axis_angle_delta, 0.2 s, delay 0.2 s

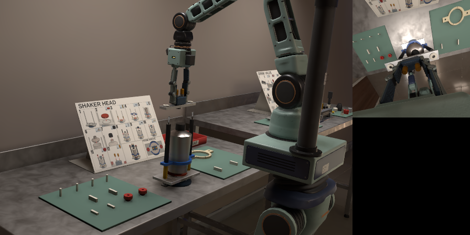R 482 4 334, 0 1 -100, -1 -100 -1, 55. Base. Camera -506 1276 619, 60 -77 -22, -78 -63 7

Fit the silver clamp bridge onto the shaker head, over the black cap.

position: -0.3 -1.8 -1.9; rotation: -0.90 0.37 -0.22 0.5; gripper: 4.6
base: 0.0 0.0 0.0
